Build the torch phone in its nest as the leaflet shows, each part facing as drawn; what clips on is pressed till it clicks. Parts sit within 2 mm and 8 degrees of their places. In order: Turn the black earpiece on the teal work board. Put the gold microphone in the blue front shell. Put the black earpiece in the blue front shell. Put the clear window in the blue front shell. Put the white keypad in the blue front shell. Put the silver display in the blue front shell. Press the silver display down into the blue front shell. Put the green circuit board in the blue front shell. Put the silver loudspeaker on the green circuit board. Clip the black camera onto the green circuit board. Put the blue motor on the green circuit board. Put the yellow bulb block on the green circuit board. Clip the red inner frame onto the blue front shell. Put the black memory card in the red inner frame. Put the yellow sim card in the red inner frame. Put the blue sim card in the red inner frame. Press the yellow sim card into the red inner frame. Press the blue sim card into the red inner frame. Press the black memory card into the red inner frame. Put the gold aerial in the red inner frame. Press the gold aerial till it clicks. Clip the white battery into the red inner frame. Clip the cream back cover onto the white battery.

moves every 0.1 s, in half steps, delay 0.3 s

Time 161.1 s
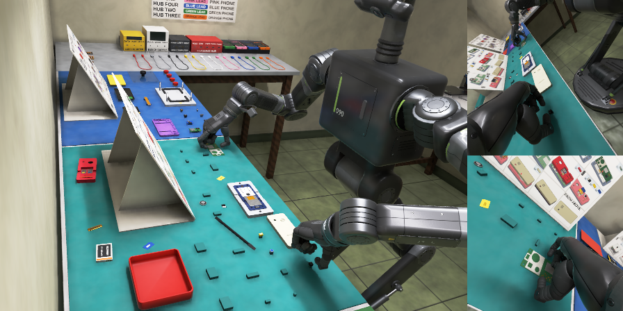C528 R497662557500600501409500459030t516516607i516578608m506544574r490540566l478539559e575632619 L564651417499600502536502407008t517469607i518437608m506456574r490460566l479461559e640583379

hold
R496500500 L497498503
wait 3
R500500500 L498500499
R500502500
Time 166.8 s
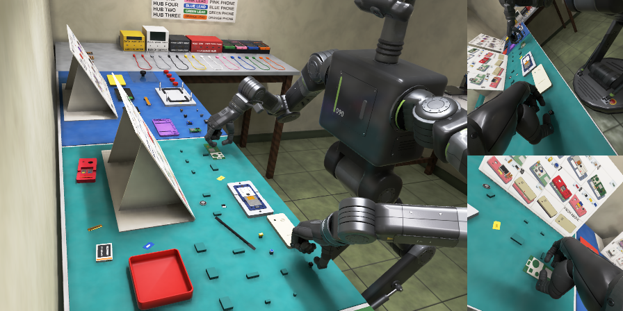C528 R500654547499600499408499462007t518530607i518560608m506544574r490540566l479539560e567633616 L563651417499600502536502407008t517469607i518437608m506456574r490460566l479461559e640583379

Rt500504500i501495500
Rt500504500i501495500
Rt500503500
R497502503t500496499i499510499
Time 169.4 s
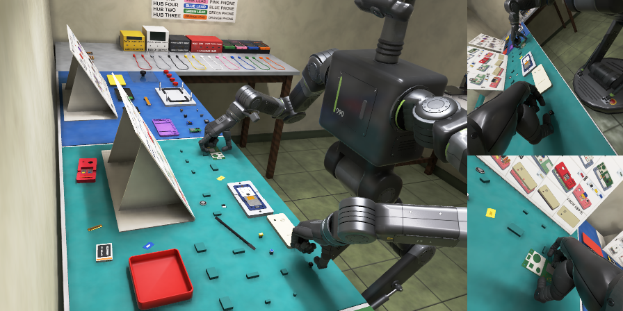C528 R498662550498600501407498463030t516516607i516578608m506544574r490540566l479539560e573634617 L563651417499600502536502407008t517469607i518437608m506456574r490460566l479461559e640583379

R498502499
R498504499
R498508499
hold
R499508502500500500500
R497506501
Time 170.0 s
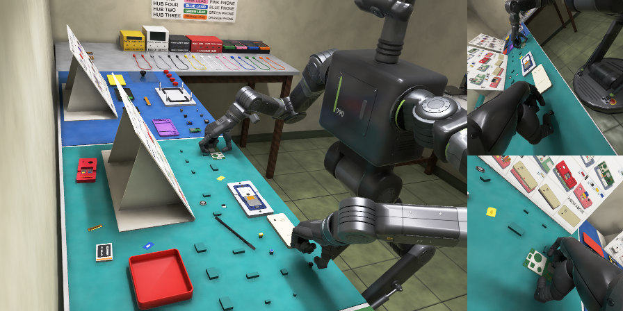C528 R498663550498600501407498463030t516516607i516578608m506544574r490540566l479539560e573634616 L563651417499600502536502407008t517469607i518437608m506456574r490460566l479461559e640583379

hold
R497504501
Rt501499500
hold
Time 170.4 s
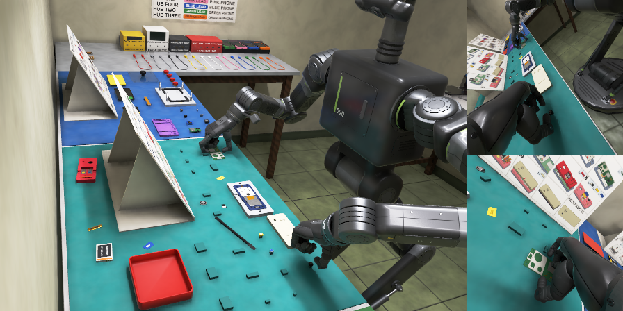C528 R498663550497600501407498462029t515517607i516578608m506544574r490540566l479539560e573634617 L564651417499600502536502407008t517469607i518437608m506456574r490460566l479461559e640583379

hold
Rt501505500i501495500
hold
Ri501495500
Rt501505500i501495500
Ri500495500
Rt500501500i500498500
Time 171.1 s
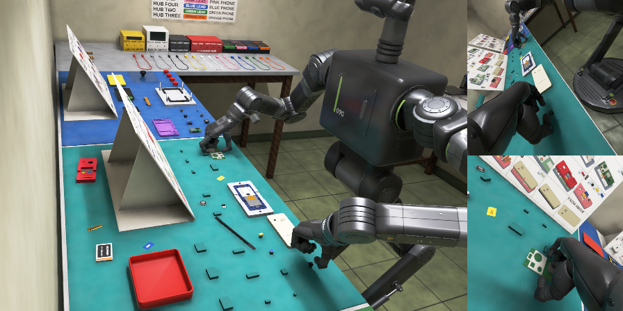C528 R498663550497600501407498462026t516518607i517574608m506544574r490540566l479539560e573634617 L564651417499600502536502407008t517469607i518437608m506456574r490460566l479461559e640583379

Rt500503499i500496499m500500498r500501498l500500498
R498506499t500505499i500496498m500500497r500500497l501500497
Ri501495498m500500497
Rm500500497r500500497l501501497
Rm500500497r500500497
Rt501505499m500500497l500500498
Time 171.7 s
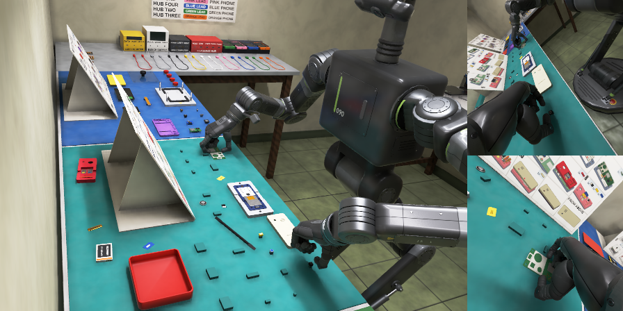C528 R498663550497600500407497462024t516519607i517572608m506544572r490540564l479539558e574634617 L564651417499600502536502407008t517469607i518437608m506456574r490460566l479461559e640583379

Rm500500497r500500497l500500498
Rm500500497l500500498
R497504501m500500497r500501497l500501498
hold
Rm500500497r500501498l500501498
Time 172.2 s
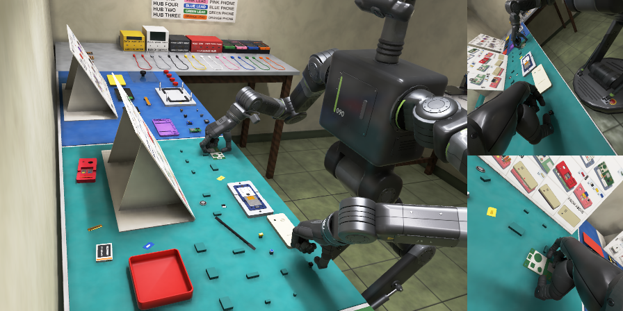C528 R498663550497600500407497463023t516519607i517572607m506544568r490540561l479540555e574634616 L564651417499600502536502407008t517469607i518437608m506456574r490460566l479461559e640583379

hold
hold
R497500501m500501499r500501499l500501499
R497498501
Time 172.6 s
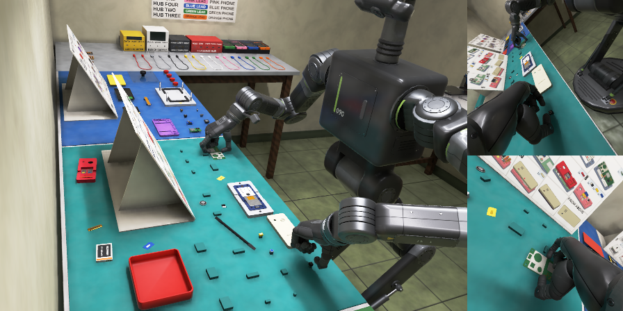C528 R498663550497600500407498462023t516520607i517572607m506544564r490541557l479541552e573634616 L564651417499600502536502407008t517469607i518437608m506456574r490460566l479461559e640583379

R498494499
R498492499r499502499
hold
hold
R500498500
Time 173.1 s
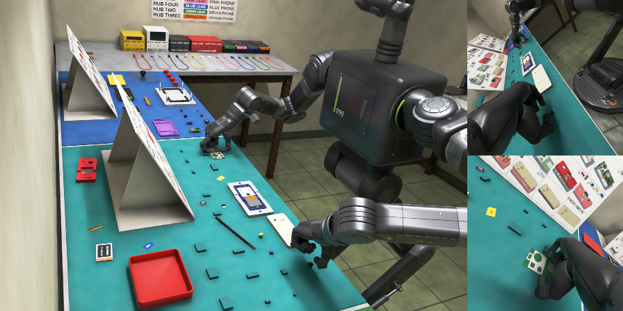C528 R498663550497600501407498463024t516520607i517572607m506545563r490542556l478542551e573634617 L563651417499600502536502407008t517469607i518437608m506456574r490460566l479461559e640583379

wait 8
R498496499
R497490501
R497484501
R500482500
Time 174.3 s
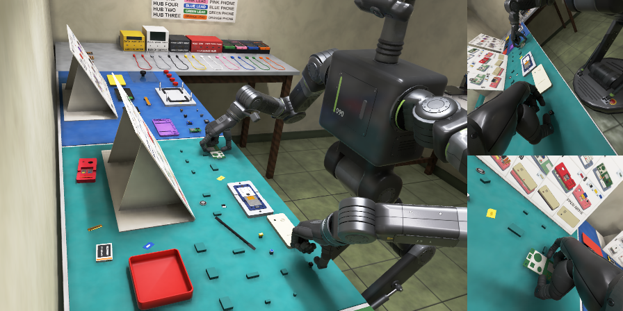C528 R498662550497600501407498463024t516520607i517572607m506545563r490543556l478542551e573634617 L563651417499600502536502407008t517469607i518437608m506456574r490460566l479461559e640583379

R501484492
R505490483
R510492472
R514492462498502499500
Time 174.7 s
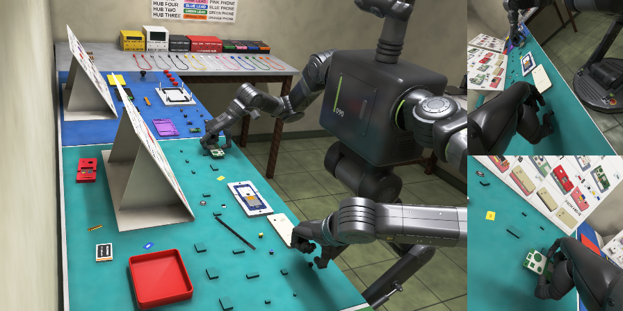C528 R498660550497600501407498463024t516520607i517572607m506545563r490543556l478542551e571633617 L563651417499600502536502407008t517469607i518437608m506456574r490460566l479461559e640583379

R519492451
R522496444
R524498439
R525500437
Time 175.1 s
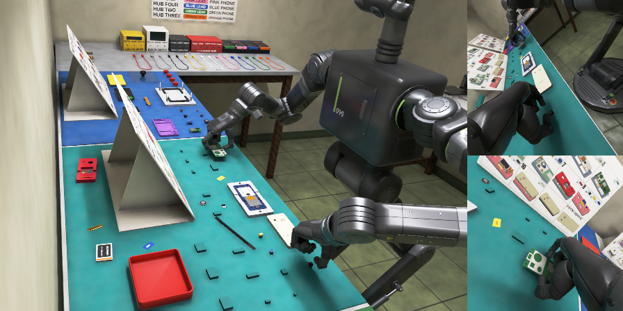C528 R500658546497600500407498463024t516520607i517572607m506545563r490543556l478542551e569636614 L563651417499600502536502407008t517469607i518437608m506456574r490460566l479461559e640583379

R527500437
R527500437
R526500439
R524500439
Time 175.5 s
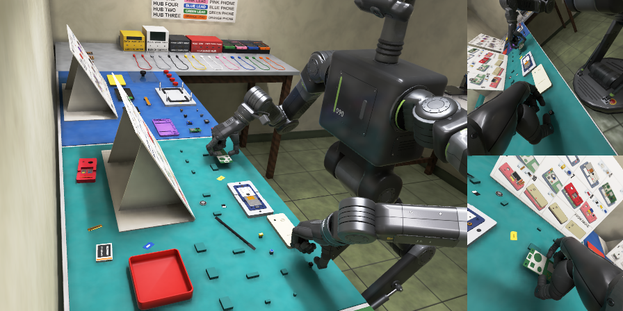C528 R504657535497600500407498463024t516520607i517572607m506545563r490543556l478542551e564641604 L563651417499600502536502407008t517469607i518437608m506456574r490460566l479461559e640583379

R526500439
R526500439
R526500439
R527500437
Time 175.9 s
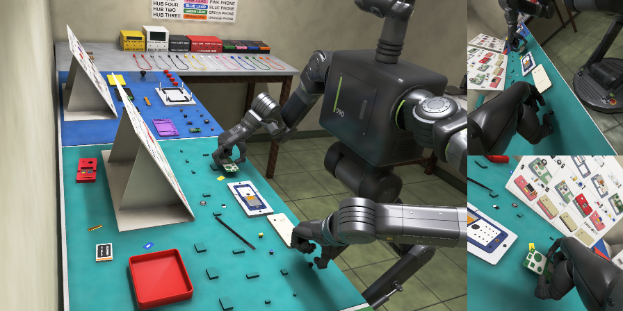C528 R510657520497600500407498463024t516520607i517572607m506545563r490543556l478542551e562647592 L563651417499600502536502407008t517469607i518437608m506456574r490460566l479461559e640583379

R527500437
R525500437
R524500439
R526500439
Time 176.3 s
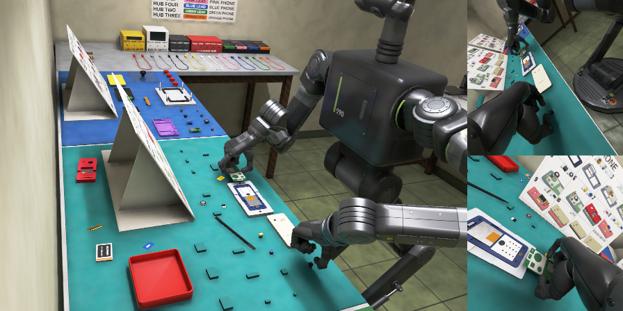C528 R516658508497600500407498464024t516520607i517572607m506545563r490543556l478542551e561651579 L563651417499600502536502407008t517469607i518437608m506456574r490460566l479461559e640583379

R525500441e498502443
R525500441e499500445
R523498447e502498451
R521498457e505498459
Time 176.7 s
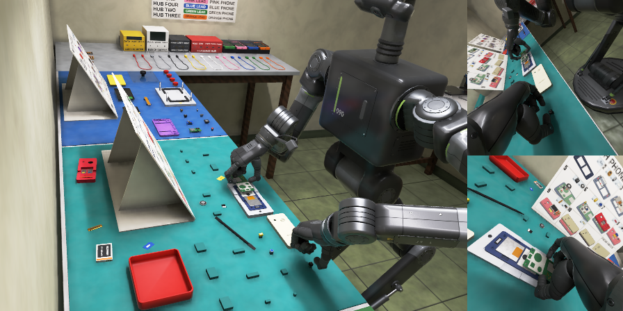C528 R521658495498600500407498463024t516520607i517572607m506545563r490543556l478542551e561652566 L563651417499600502536502407008t517469607i518437608m506456574r490460566l479461559e640583379

R513498469
R509500478
R503500488
hold
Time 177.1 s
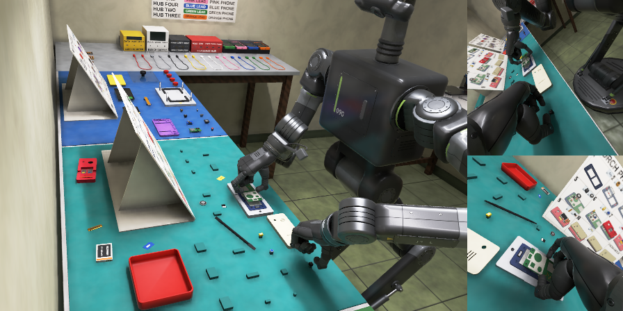C528 R526658484497600500407498463024t516520607i517572607m506545563r490543556l478542551e561652556 L563651417499600502536502407008t517469607i518437608m506456574r490460566l479461559e640583379

hold
R499498502
hold
hold
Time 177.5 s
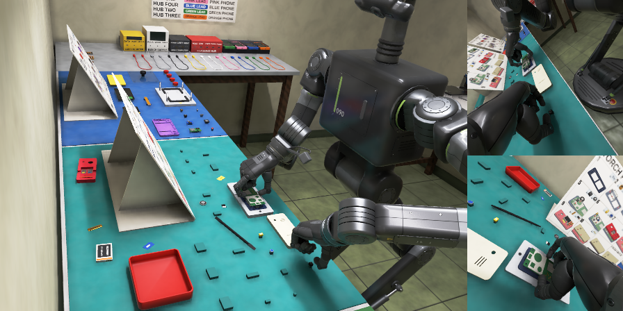C528 R527658481498600500407498463024t516520607i517572607m506545563r490543556l478542551e561652553 L563651417499600502536502407008t517469607i518437608m506456574r490460566l479461559e640583379

hold
hold
R499500502502500501500
R499502502
R497502501504500502500
R497502501504500502500t499505498i500495500
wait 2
